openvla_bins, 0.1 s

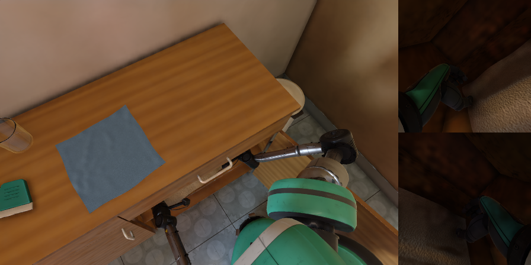R 118 34 1214, -19 5 98, -40 -91 -3, 43, tips 15 17 124, 21 75 125, 4 75 125, -13 75 122, -27 77 110. L -201 244 1117, -22 6 97, 46 89 5, 43, tips 15 -17 123, 21 -74 125, 4 -75 125, -13 -75 122, -28 -77 109. Camera 1518, -1 -44 -90

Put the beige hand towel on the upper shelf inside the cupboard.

128 127 128 128 128 128 121 128 128 128 128 128 128 128 128 128 128 128 128 128 128 128 128 127 128 127 129 127 130 128 128 128 128 128 128 128 128 128 128 128 128 128 128 128
